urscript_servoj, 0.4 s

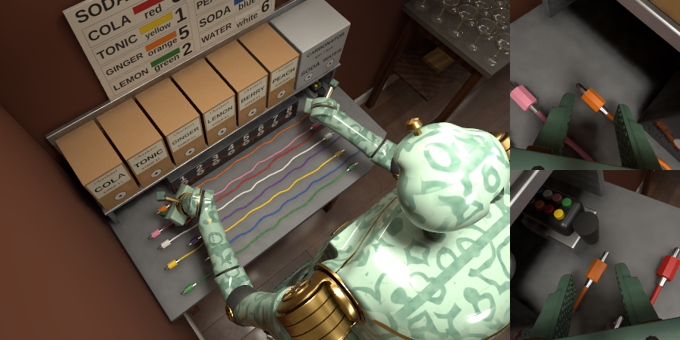R joints 22 9 -16 78 4 -91 93, 535 -318 62, 42 -49 -76, -75 -66 0, 40. L joints 17 14 -17 84 10 -81 74, 537 314 60, 54 34 -77, 53 -85 0, 40. Torso joints 479. Base. Camera 54 369 1212, 33 -27 -90, -61 -79 2
servoj([0.3791, 0.1488, -0.2856, 1.3555, 0.0708, -1.5922, 1.6244]) # right
rq_move(162) # right
servoj([0.3053, 0.2363, -0.2894, 1.4582, 0.1682, -1.4067, 1.2995]) # left
rq_move(162) # left
set_torso([0.479])
set_base([0.000, 0.000, 0.0000])

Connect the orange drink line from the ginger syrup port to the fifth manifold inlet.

servoj([0.3791, 0.1505, -0.2868, 1.3561, 0.0732, -1.5895, 1.6220]) # right
servoj([0.3237, 0.2302, -0.2922, 1.4124, 0.1504, -1.3835, 1.3113]) # left
